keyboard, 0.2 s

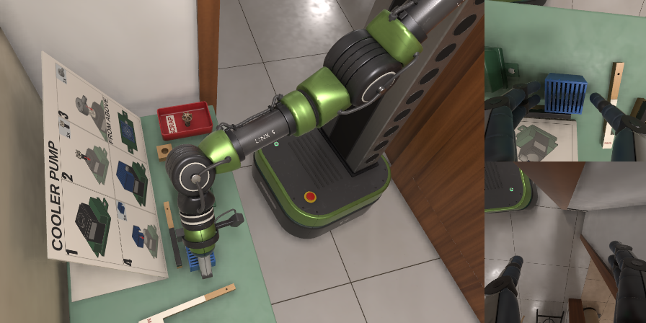R -123 910 960, 0 100 0, -89 0 -46, 126, tips 0 -75 146, 12 74 147, -12 74 147. L -26 806 257, 0 100 0, 26 0 -97, 75, tips 0 47 146, 12 -46 147, -12 -46 147. Camera 1624, 7 86 51, 100 -8 0

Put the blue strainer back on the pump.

-
